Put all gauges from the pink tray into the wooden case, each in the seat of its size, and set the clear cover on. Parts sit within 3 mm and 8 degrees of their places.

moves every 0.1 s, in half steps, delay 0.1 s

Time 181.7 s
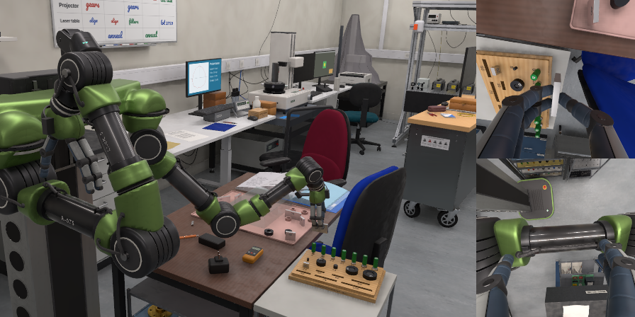C517 R415580471500600500587500451126t500425646i512574647m488574647e459603446 L588678625514599490546503589003t500510644i512490646m488490646e495662603

L572488370500498497500
L566490367501498496500
L560496365501498496500
L553504364503498494500
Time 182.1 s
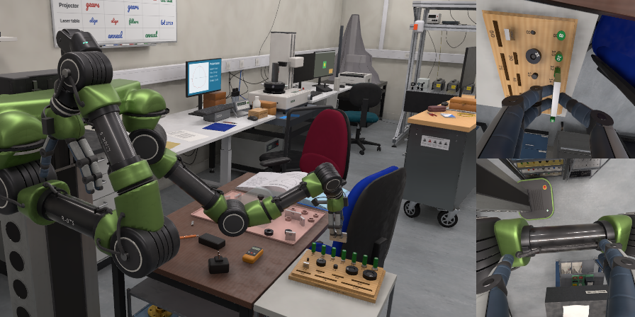C517 R415580471500600500587500451126t500425646i512574647m488574647e459603446 L599677605515598490545502589003t500510644i512490646m488490646e502656594

L547518364t500482492m500517492
L540530366503500494500
L532546377501500493500
L525560394501500493500
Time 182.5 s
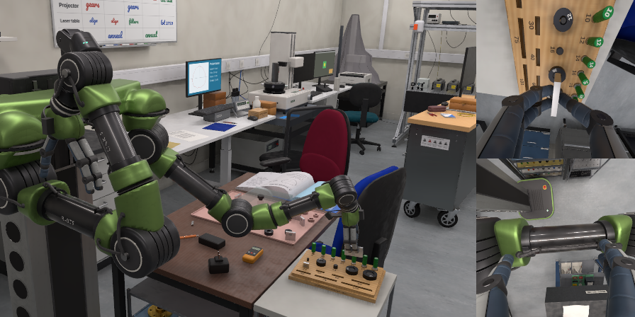C517 R415580471500600500587500451126t500425646i512574647m488574647e459603446 L606682587517598492545500590003t500510645i512490647m488490646e505652584

L516566424
L508562453
L502544477
hold
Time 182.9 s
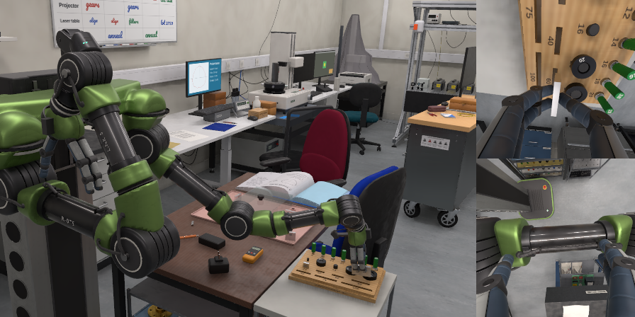C517 R415580471500600500587500451126t500425646i512574647m488574647e459603446 L608692577519598492544499590003t500510645i512490647m488490646e505652579

hold
hold
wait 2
L497502500
L499508501
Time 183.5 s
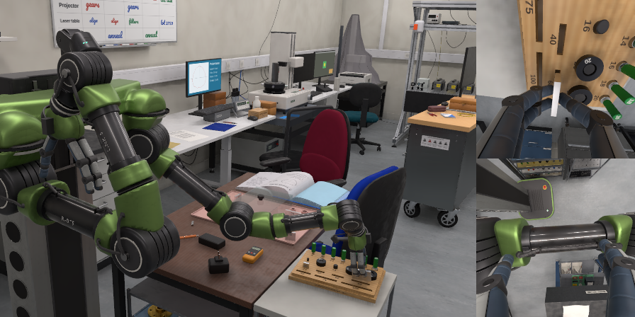C517 R415580471500600500587500451126t500425646i512574647m488574647e459603446 L608693576520598492544499590003t500510645i512490647m488490646e505652579

L499510501
L497510500
hold
L494502497
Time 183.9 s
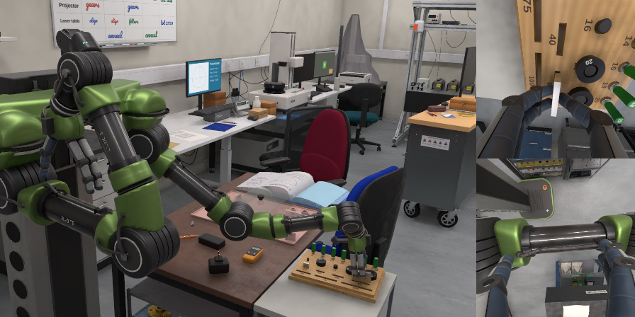C517 R415580471500600500587500451126t500425646i512574647m488574647e459603446 L608695577520598492544499590003t500510645i512490647m488490646e504652579

L493502502494500503500
L493504504490502505500
L496506507493500510500
L500506503501500514500
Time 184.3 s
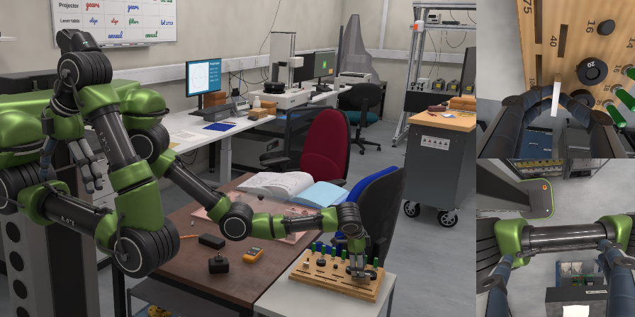C517 R415580471500600500587500451126t500425646i512574647m488574647e459603446 L608696577517598488545503589003t500510645i512490647m488490646e505652580

L504508498506500517500
L506508497508500518500
L503508497
L500506497t500483492i500518492m500518491
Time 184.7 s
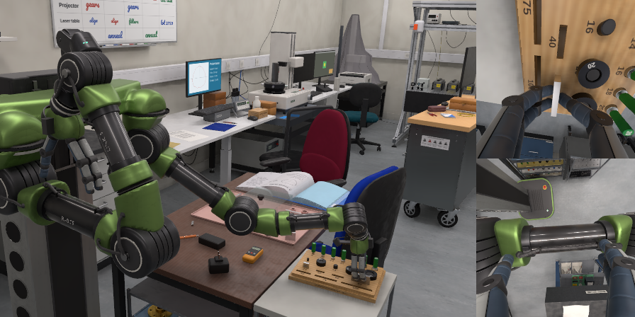C517 R415581471500600500587500451126t500425646i512574647m488574647e459603446 L608698577509599491544504590003t500510645i512490647m488490646e510644579

L499504499
L499500499501500501500
hold
hold
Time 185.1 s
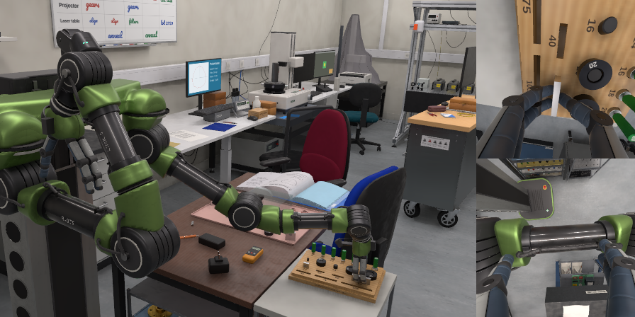C517 R415580471500600500587500451126t500425646i512574647m488574647e459603446 L609699577507599492544504590003t500510645i512490647m488490646e511642578

hold
hold
Lt500487494i500513494m500514494
Lt500495498i500505498m500505498
Lt500501500i500499500m500499500
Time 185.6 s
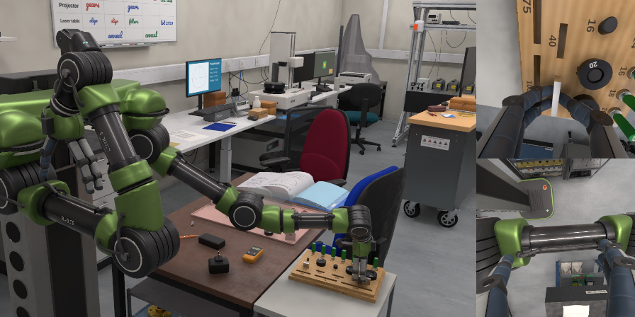C517 R415580471500600500587500451126t500425646i512574647m488574647e459603446 L609699577507599492544504590005t500511645i512490647m488490647e511642578

Lt500502500i500498500m500498500
Lt500503500i500497500m500497500
Li500497500m500497500
hold
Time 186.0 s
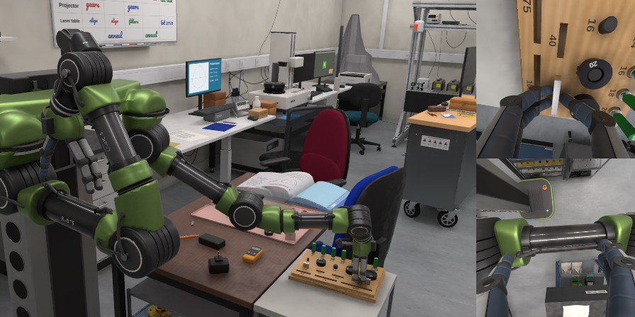C517 R415580471500600500587500451126t500425646i512574647m488574647e459603446 L609699576507599492544504590010t500514645i512487647m488487647e511642578

Lt500501500i500498500
Lm500499500
hold
Lt500501501
hold
L496494502t500501500
L494476503
L490454510
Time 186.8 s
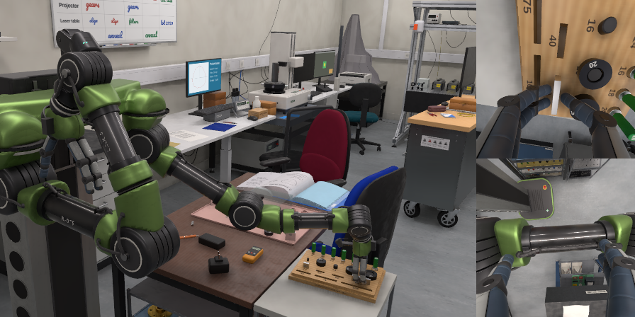C517 R415580471500600500587500451126t500425646i512574647m488574647e459603446 L609698577507599492544504590014t500516645i512485647m488485647e511643578

L476434532500496500500
L457424558500492503500
L439430586502486504500
L427444604500484506500t500502500i500498500m500498500
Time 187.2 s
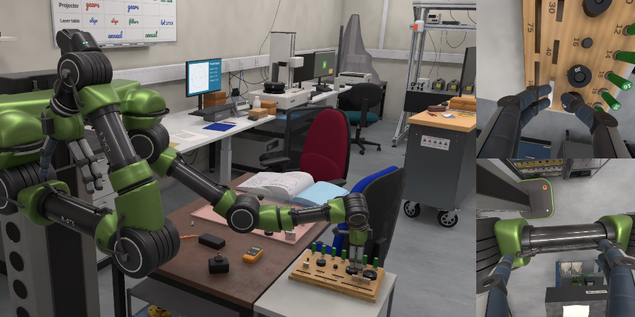C517 R415580471500600500587500451126t500425646i512574647m488574647e459603446 L602687586506600493540504592014t500516645i512485647m488485647e508648582

L419462616502482507500
L415476621502482507500
L414488622502482507500
L414494625500482508500
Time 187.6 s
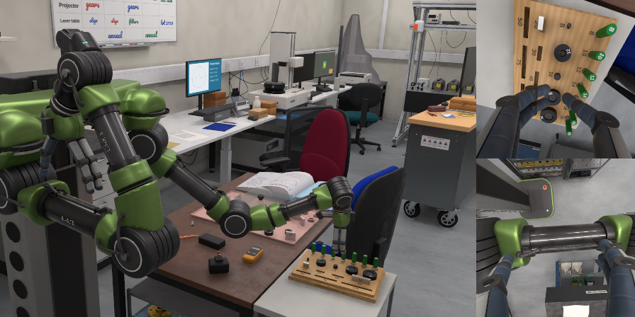C517 R415580471500600500587500451126t500425646i512574647m488574647e459603446 L591683602504600494532504595018t500518645i512483647m488483647e502656590

L414498625500482508500
L414498625500482508500
L414500625502482507500
L412498623502480507500
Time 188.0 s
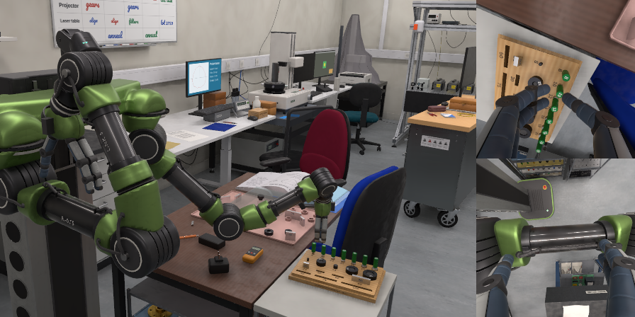C517 R415580471500600500587500451126t500425646i512574647m488574647e459603446 L578683622501600494522506597018t500518645i512483647m488483647e495662598

L414498625502480507500
L412498623500480508500
L415498623500482508500
L414498622500482508500
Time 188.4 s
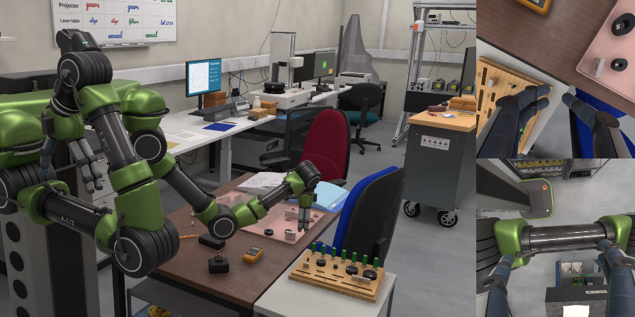C517 R415580471500600500587500451126t500425646i512574647m488574647e459603446 L565683641498600494512506599018t500518645i512483647m488483647e490666607

L415498623500482506500
L414498625500482506500
L412500623500482506500
L414498622499482507500
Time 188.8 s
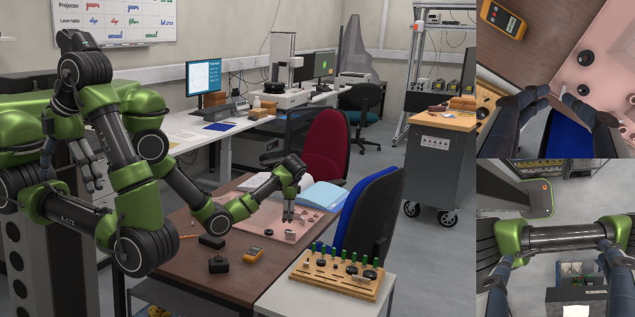C517 R415580471500600500587500451126t500425646i512574647m488574647e459604446 L550683663495600493500507600018t500518645i512483647m488483647e485667615

L414498622499482507500
L415498623499482507500
L415498623499482507500
L414498625499480507500
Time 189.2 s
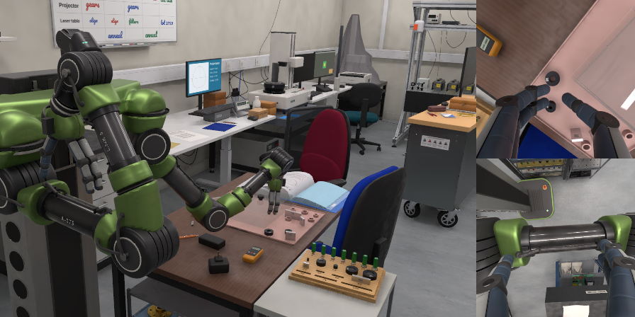C517 R415580471500600500587500451126t500425646i512574647m488574647e459604445 L538683680492599491491508599018t500518645i512483647m488483647e481666624

L412498623500480506500
L414498625500482506500
L412498623500482506500
L412498623499482507500
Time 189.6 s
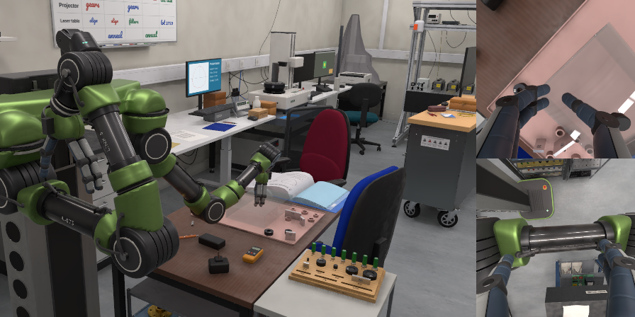C517 R415580471500600500587500451126t500425646i512574647m488574647e459604445 L523684702489599489480508598018t500518645i512483647m488483647e477663634

L412498623499482507500
L415498623499482507500
L415498623499482504500
L415498623499482504500
